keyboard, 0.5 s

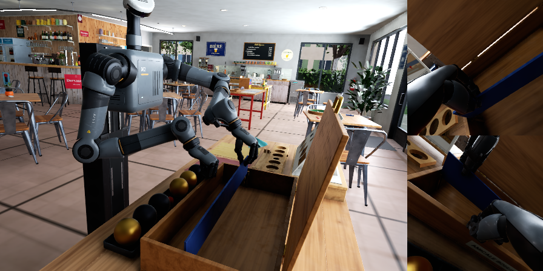R 37 408 886, 2 100 1, 92 -1 -40, 0, tips 37 65 101, 25 43 64, 6 40 65, -13 37 60. L 179 349 937, 0 100 0, -92 0 40, 0, tips 14 -36 124, 24 -52 124, 6 -53 123, -13 -54 120. Base. Camera 495, 1 26 97, 100 -6 0

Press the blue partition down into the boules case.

L> a11 r1 w4 index 1 -1 1 middle 0 -1 1 B -1 0 0.0
